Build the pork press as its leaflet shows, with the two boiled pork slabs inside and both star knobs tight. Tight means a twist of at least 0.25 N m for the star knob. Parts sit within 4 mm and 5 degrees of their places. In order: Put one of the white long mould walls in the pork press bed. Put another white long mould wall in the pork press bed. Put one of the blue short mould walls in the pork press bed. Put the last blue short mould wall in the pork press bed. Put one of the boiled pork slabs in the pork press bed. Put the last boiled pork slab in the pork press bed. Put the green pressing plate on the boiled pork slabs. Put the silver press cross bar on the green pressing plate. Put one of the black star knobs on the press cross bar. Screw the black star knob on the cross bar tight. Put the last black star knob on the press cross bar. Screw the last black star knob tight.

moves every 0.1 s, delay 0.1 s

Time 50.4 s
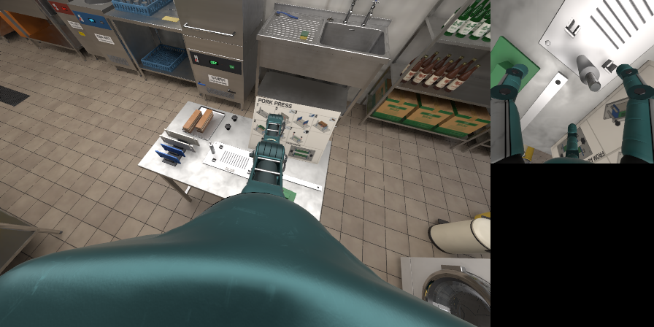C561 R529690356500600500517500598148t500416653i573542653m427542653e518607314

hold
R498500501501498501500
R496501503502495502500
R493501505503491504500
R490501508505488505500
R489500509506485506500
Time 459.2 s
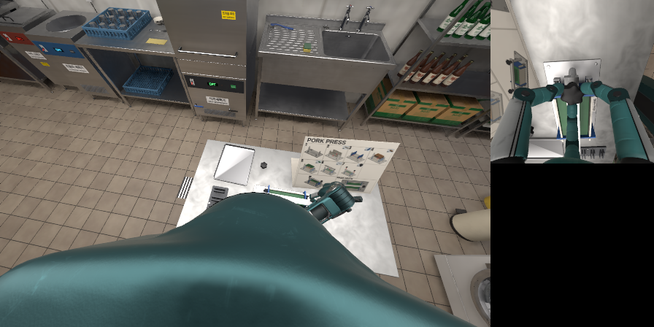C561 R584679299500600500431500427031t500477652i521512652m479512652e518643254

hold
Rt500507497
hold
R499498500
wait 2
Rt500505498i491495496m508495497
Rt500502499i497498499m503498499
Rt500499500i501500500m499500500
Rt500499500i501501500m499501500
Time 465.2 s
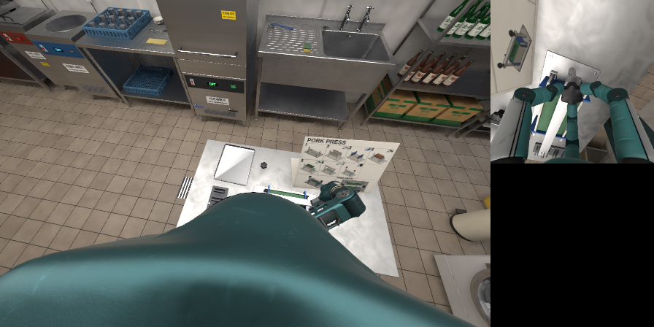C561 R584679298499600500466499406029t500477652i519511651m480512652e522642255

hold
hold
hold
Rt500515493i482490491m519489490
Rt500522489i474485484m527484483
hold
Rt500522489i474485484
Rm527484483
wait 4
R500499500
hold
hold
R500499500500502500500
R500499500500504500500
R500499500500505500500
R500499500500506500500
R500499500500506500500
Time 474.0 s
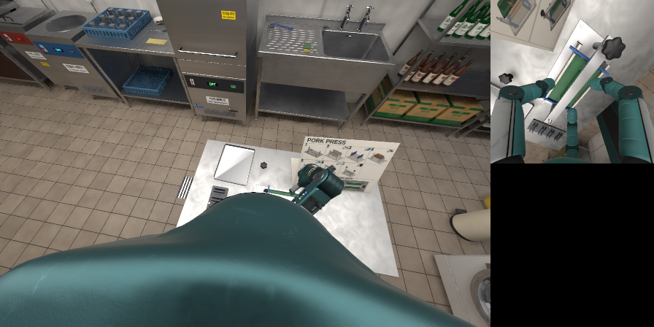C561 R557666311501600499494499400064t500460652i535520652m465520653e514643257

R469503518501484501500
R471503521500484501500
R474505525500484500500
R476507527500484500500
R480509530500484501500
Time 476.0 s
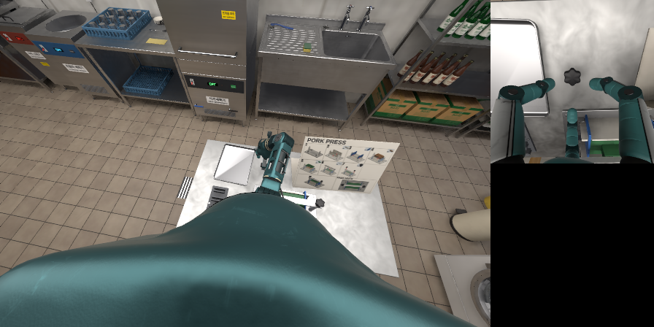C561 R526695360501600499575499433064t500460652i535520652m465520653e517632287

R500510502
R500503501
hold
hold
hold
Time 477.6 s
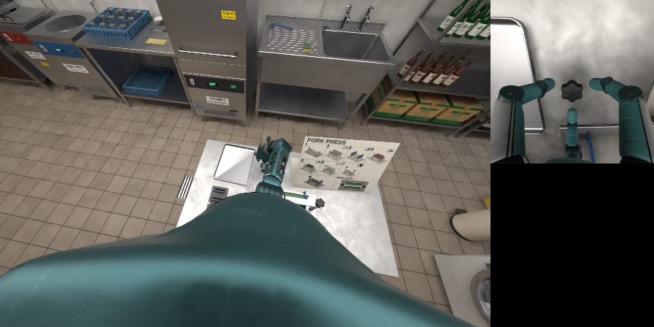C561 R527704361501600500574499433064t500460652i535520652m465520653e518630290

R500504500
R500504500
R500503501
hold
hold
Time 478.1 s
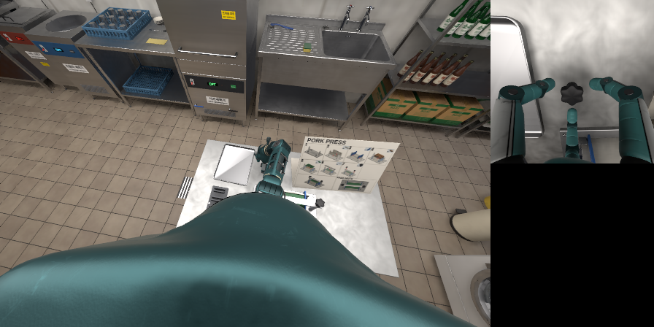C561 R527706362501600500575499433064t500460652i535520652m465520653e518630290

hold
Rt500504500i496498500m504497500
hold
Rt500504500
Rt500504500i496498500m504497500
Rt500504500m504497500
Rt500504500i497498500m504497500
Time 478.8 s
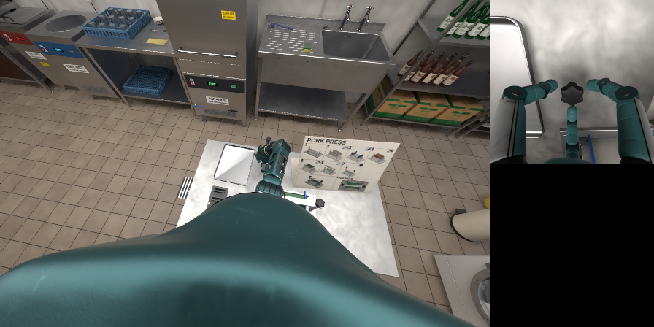C561 R527706362501600500575499433051t500466652i530517652m471517652e518630290

Rt500504500i497498500m504497500
Rt500504500i497498500m504497500
Rt500504500i497498500m504497500
Rt500504500i497498500m504497500
Rt500504500i497498500m504497500
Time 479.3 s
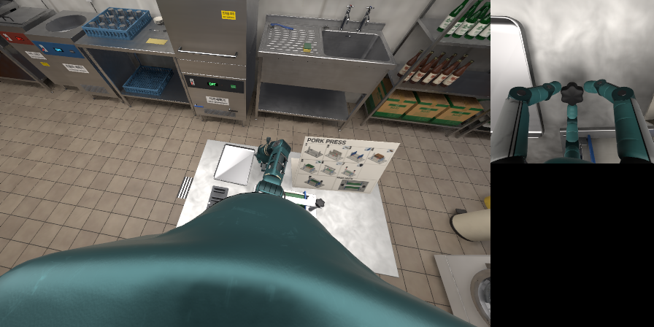C561 R527706362501600500575499433039t500472652i525515652m477513653e518630290

Rt500504501i497498501m504497500
Rt500504501i497498501m505497500
Rt500502500i496498500m501500500
Rt500499500i495497500
Rt500505498i496497498m506497497
Rt500511496i490494495m513492494
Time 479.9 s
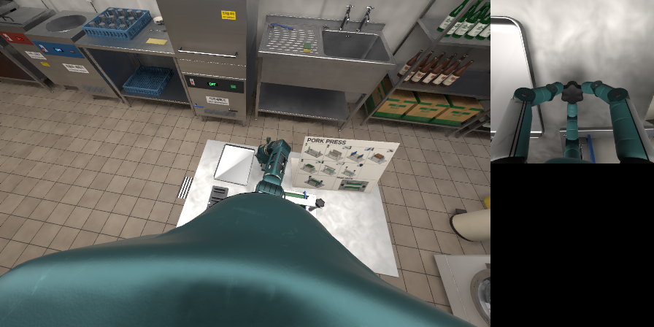C561 R527706362501600500575499433033t500475653i521512653m479512653e518630290

Rt500514494i487492493m516490492
Rt500513495m515491493
hold
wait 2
R500493500
R500485500
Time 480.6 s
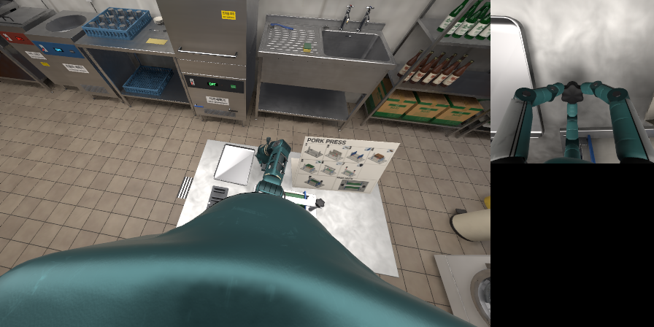C561 R527706362501600500575499433030t500477652i521512652m481511652e518630290

R501477499500499500500
R501471499500497500500
R500469499500494501500
R500470499500491501500t500513495i485492493m516490492
R500471500499488500500t500515494i483491492m518489491
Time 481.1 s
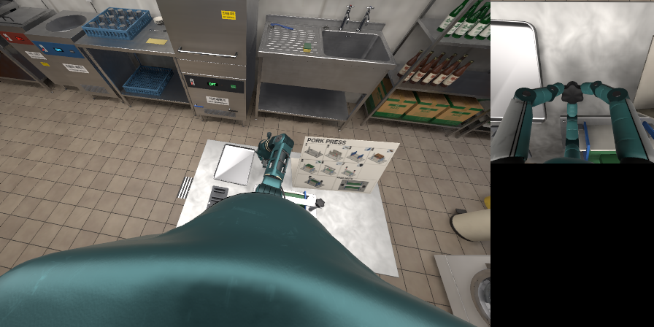C561 R527693361500600500578500438030t500477652i521512652m481511652e518631288

R499472501499487500500t500516493i481489490m520488489
R498473501499488500500m520488489
R498474500500488500500t500514494i484491492m517489491
R497474499500488501500t500512495i487493494m514491493
R497474499500488501500m514491493
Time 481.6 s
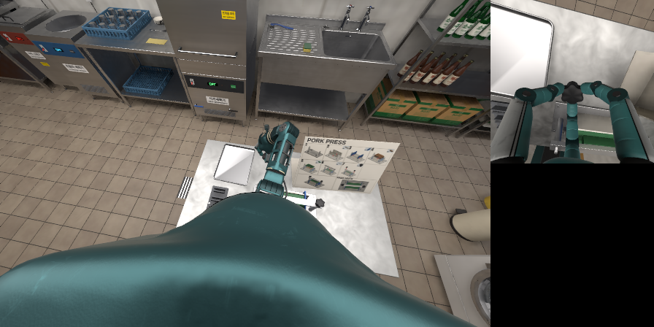C561 R526679361500600500590500456030t500477652i521512652m481511652e519628292

R499478500500490500500m514491493
R499485500499492500500m514491493
hold
R500498500
hold
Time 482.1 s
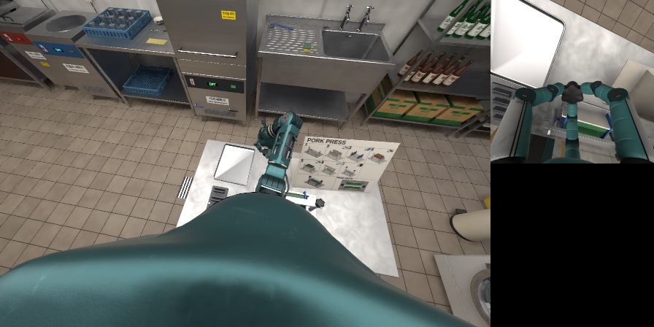C561 R525671361500600500595500469030t500477652i521512652m481511652e520626295

R500499500m514490493
Rm514490493 B499500500
Rm514490493 B492500500
Rm514490493 B480500500
Rm514490493 B465500500
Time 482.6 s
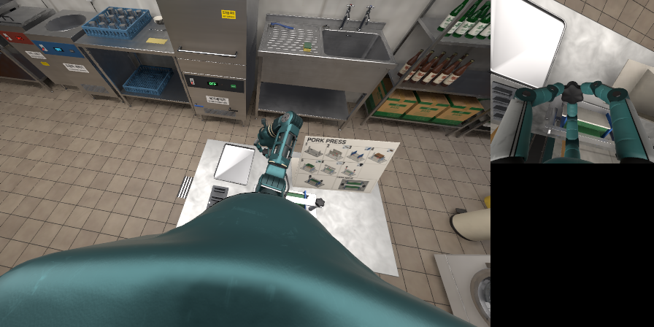C562 R525672360500600499595500469030t500477652i521512652m481511652e520626293

Rm514490493 B452500500
Rm514490493 B442500501
Rm514490493 B437500501
R500499498m514490493 B436500501
Rm514490493 B438500501
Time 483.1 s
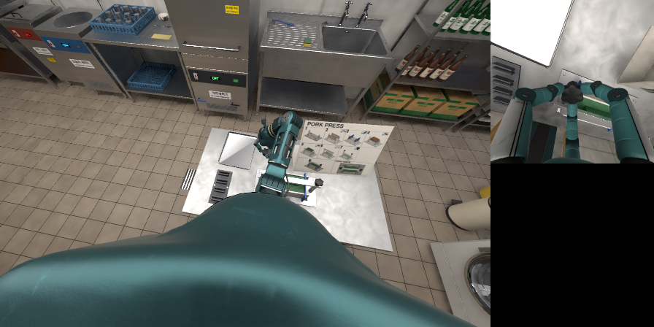C561 R526671362500600500595500469030t500477652i521512652m481511652e520626296

Ri487493494m514490493 B445500501
Rm514490493 B456500500
Rm514490493 B469500500
Rm514490493 B484500500
Rm514490493
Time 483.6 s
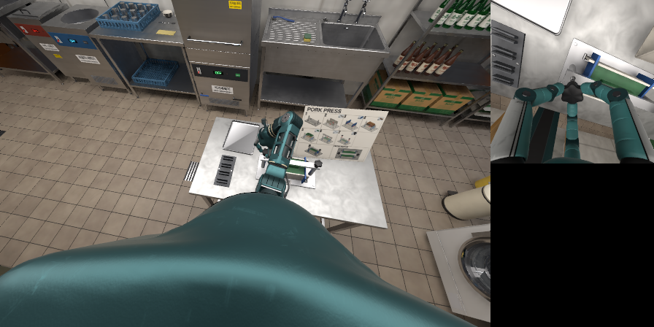C561 R526670362500600500595500468030t500477652i521512652m481511652e520626297

Rm514490493
Rm514490493
Rm514490493
Rm514490493
Rm514490493
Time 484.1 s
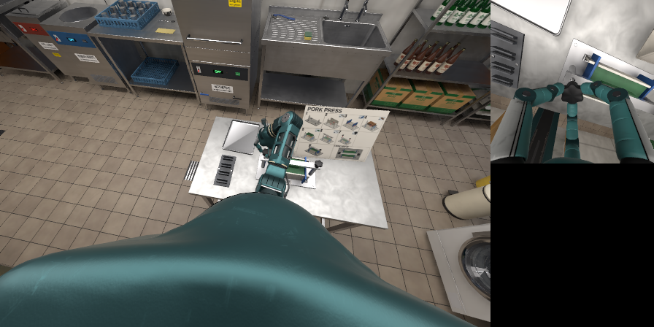C561 R526671361500600500595500469030t500477652i521512652m481511652e520626295

Ri487493494m514490493
Ri487493494m514490493
Ri487493494m514490493
Ri487493494m513489493
Ri487493494m513489493
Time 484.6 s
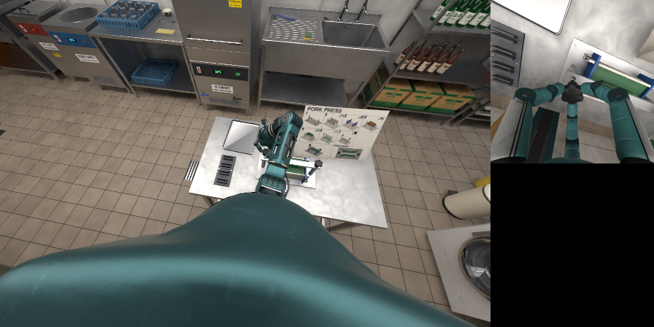C561 R526671361500600500595500469030t500477652i521512652m481511652e520626294

Ri487493494m513489493
Ri487493494m513489493
Ri487493494m513489493
Ri487493494m513489493
Ri487493494m513489493
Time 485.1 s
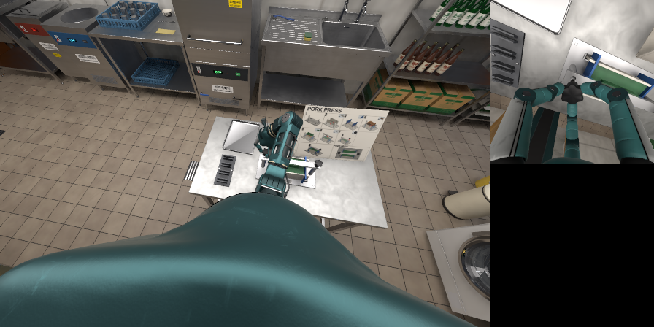C561 R526671361500600500595500469030t500477652i521512652m481511652e520626295

Ri487493494m513489493
Ri487493494m513489493
Ri487493494m513489493
Ri487493494m513489493
R500502500i487493494m513489493
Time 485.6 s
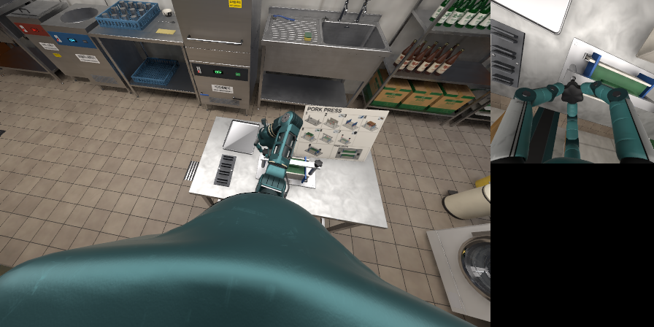C561 R526671361500600500595500469030t500477652i521512652m481511652e520626295

R500504500i487493494m513489493
R501506500i487493494m514489493
R501505500m514489493
R501505500m514489493
R501504500i487493494m514489492
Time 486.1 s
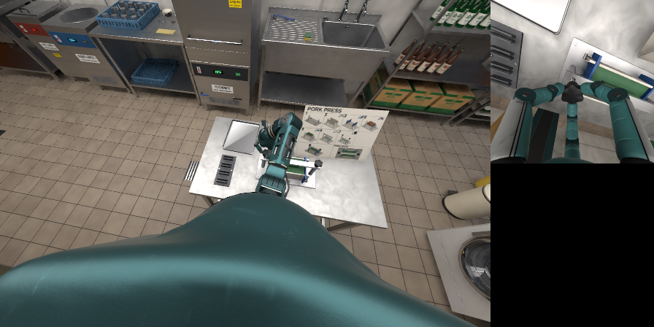C561 R526673361500600500595500469030t500477652i521512652m481511652e520626295

R500505500i487493494m514489492
R500504500i487493494m514489492
Ri487493495m514489493
Ri487493495m514489493
R500500500i487493494m514489492
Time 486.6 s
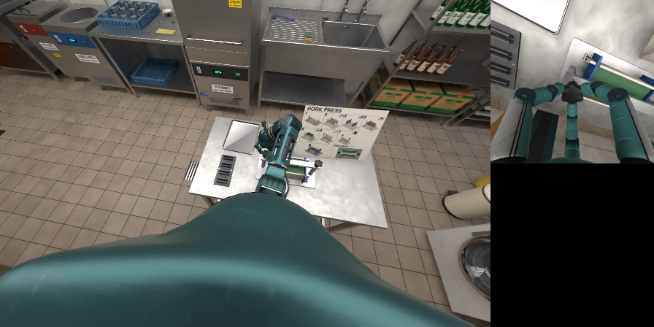C561 R526675361500600500595500469030t500477652i521512652m481511652e520626294

Ri487493494m514489492
Ri487493494m514489492
Ri487493494m514489492
Ri487493494m514489493
Ri487493494m514489493
Ri487493494m514489492
Ri487493494m514489492
Ri487493494m514489492
Ri487493494m514489492
R499501500i487493494m514489492
Ri487493494m514489492
R499502500i487493494m514489492
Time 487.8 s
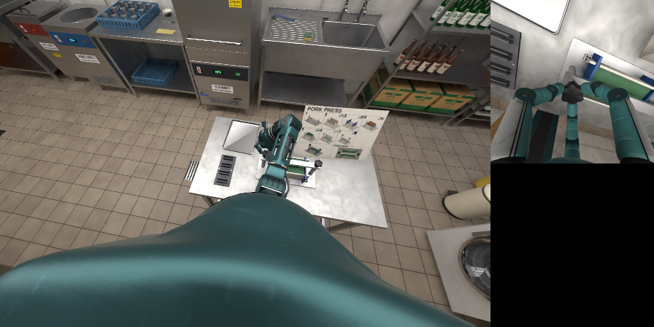C561 R526675361500600500595500469030t500477652i521512652m481511652e520626294

Ri487493494m514489492
Ri487494494m513488492
R499501500m513488492
Rm513488492
R500501500m513488492
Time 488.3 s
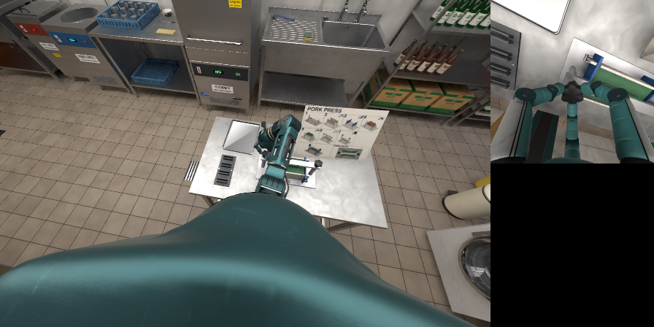C561 R525676361500600500595500469030t500477652i521512652m481511652e520627294

R500501501i487494494m513488492
R500501500m513488493
Rt499512495i487494494m513488493
R500501499m513488493
Rm514488493
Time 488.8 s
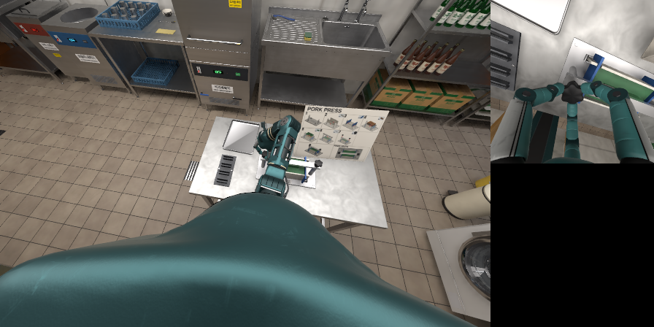C561 R525676361500600500595500469030t500477652i521512652m481511652e520627294

R500501500t499512495i488494494m514488492
R500501500t499512495i488494494m514488492
R500501500t499512495i488494494m514488492
R500501500i488494495m514488493
R500501500t499512495i488494495m514488492
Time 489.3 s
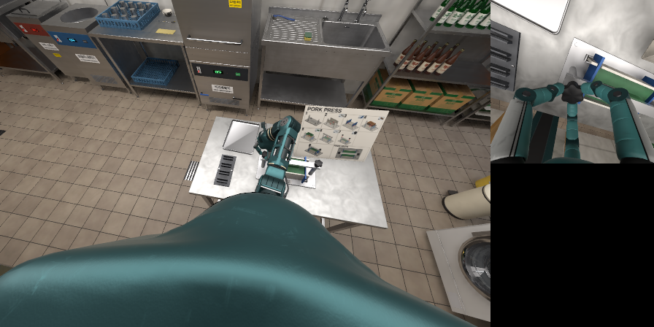C561 R526677361500600500595500468030t500477652i521512652m481511652e520627294

R500501500t499512495i488494495m514488492
R500501500t499512495i488494495m514488492
Rt499512495i488494495m514488492
R500501500t499512495i487493494m514488492
Rt499512495i487494495m514488492
Rt499512495i488494495m514488492
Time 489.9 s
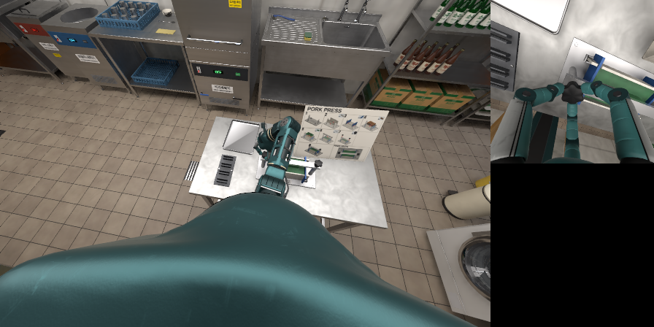C561 R526678361500600500595500469030t500477652i521512652m481511652e520627294

R500501500t499512495i488494495m514488492
Rt499512495i488494495m514488492
Rt499512495i487493494m514488492
Rt499513495i486493494m515487492
Rt499512495i488494495m514488492
Rt499514494i485492493m516487491
Rt499515494i483491492m517486490
Rt499516493i481490491m518485489
Rt499516493i481490491m518485489
Rt499516493i482490491m518485489
Rt499516493i482490491m518485489
Rt499516493i482490491m518485489
Rt499516493i482491491m518485489
Rt499516493i482491491m518485489
Rt499516493i482491491m518485489
Rt499516493i482491491m518485489
R500501500500502500500t499516493i482491491m518485489
R499501500500509500500t499516493i482491491m518485489
R499501500500516500500t499516493i482491491m518485489
R499501500500519500500t499516493m518485489
R499501500500520500500t499516493m518485489
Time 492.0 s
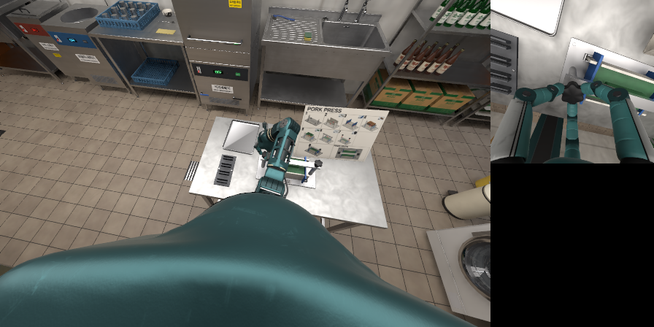C561 R525678361499600500589500455029t500477652i521512652m481511652e519629292

R499501500500520500500t499516493m518485489
R499501500500520500500t499516493m518485489
R499501500500520500500t499516493m518485489
R499501500500520500500t499516493m518485489
R499501500500520499500t499516493i482491492m518485489
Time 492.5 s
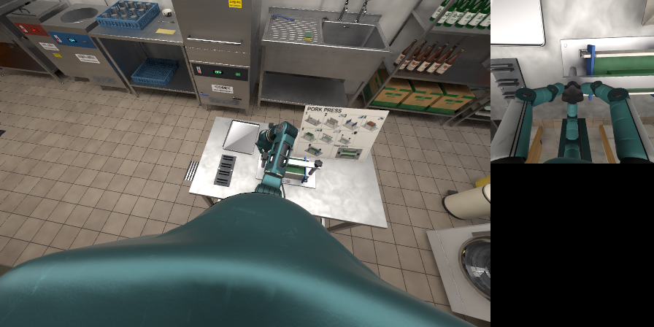C561 R525678361499600500569500427029t500477652i521512652m481511652e516632287

R499501500500520499500t499516493i482491492m518485489
R499501500500520500500t499516493i482491492m518485489
R499501500500519500500t499516493i482491491m518485488
R499501500500519500500t499516493i482491491m518485488
R499501500500520500500t499516493i482491491m518485489
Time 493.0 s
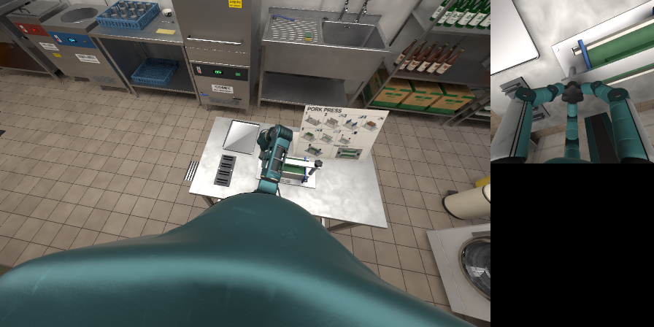C561 R525678362500600500541500409029t500477652i521512652m481511652e513635284

R499501500500520500500t499516493m517485489
R499501500500520500500t499516493m517485489
R499501500500519500500t499516493m517485489
R499501500500517500500t499516493m517485489
R499501500500511500500t499516493m517485489
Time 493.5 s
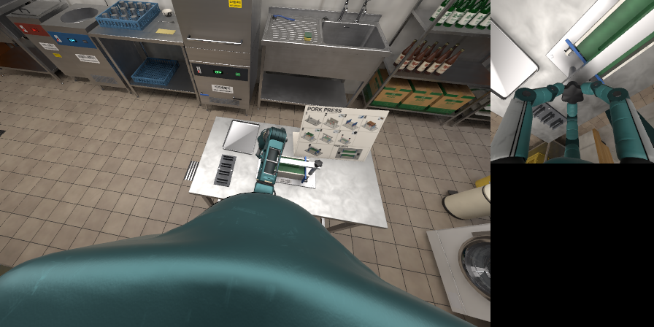C561 R525678362499600500508500400029t500477652i521512652m481511652e511636282

Rt499516493m517485489
Rt499516493m517485489
Rt499516493m517485489
Rt499511496i488494495m512490494
Rt500503499i497498499m503498499
Rt500499500i501500500m499500500
Rt500499500i501501500m499501500
Rt500498500i501501500m499501500
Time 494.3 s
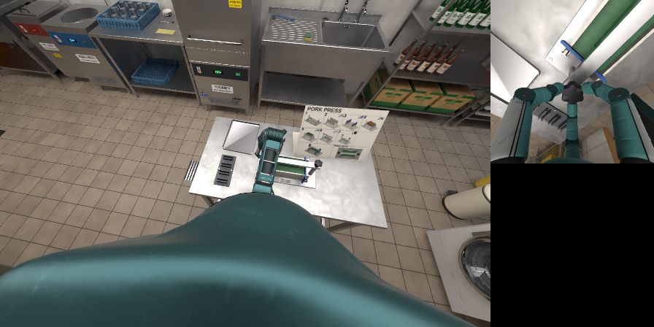C561 R525678362499600501501501400033t500475653i523513652m480512652e510636281

Rt500498500i502501500m498501500
Rt500493500i506503500m493504500
Rt500493500i507504500m493504500
Rt500495500i505503500
Ri501501500m497502500
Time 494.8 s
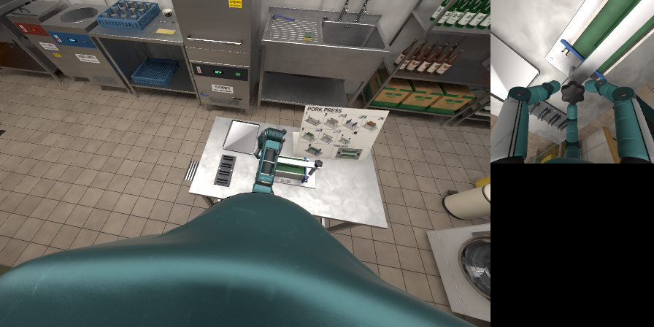C561 R525678362499600500501500400048t500468653i529517652m473515652e510636281

R500500500499493500500
R500500500499473500500
R500500500500453500500
R501499501501443500500
R501500501501442500500
